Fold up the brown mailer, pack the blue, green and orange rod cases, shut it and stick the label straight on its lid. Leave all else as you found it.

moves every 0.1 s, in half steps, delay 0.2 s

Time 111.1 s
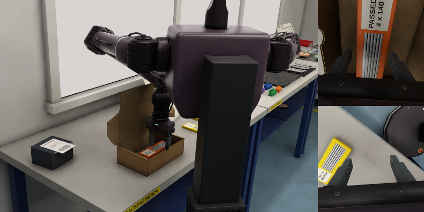C522 R568667623500600500507500400070e636572617 L509680586500600500420500560070e447570593

R500494497 L500492497
R500474497e495472504 L500458497
R499452498 L504422502
R499444498e497444500 L517418520
R500448497e496444498 L533434538
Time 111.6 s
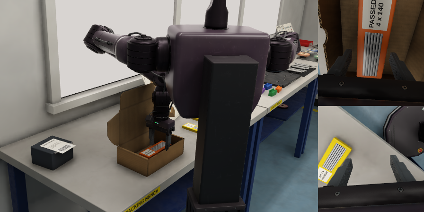C522 R567662623500600500508500400070e636567617 L509670587500600500420500560070e445564592

R502468499 L547460557
R502490499 L556484570e556486533
L560496575e562494534
L559494571e561498530
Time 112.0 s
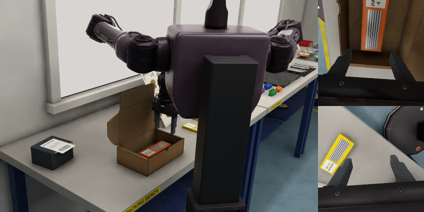C522 R568655623500600500507500400070e636560616 L517661597500600500420500560070e454558597

L556488543
L546484509
L519482461
L491482423
